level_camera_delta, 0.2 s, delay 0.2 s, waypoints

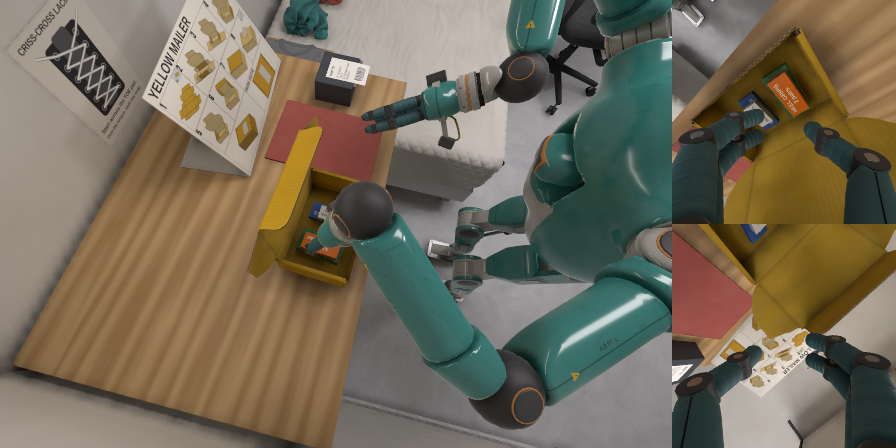R 100 469 384, -84 53 7, -43 -60 -67, 43, tips 0 -31 145, 12 30 147, -12 30 147. L 22 569 185, -12 98 18, -84 0 -55, 40, tips 0 29 145, 12 -28 146, -12 -28 146. Base. Camera 741, 5 94 34, 100 -5 0

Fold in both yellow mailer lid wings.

R492504508523474494501t500501500i500499500m500500500 L485485485496517509500t500499500i500500500m500500500 B501500500
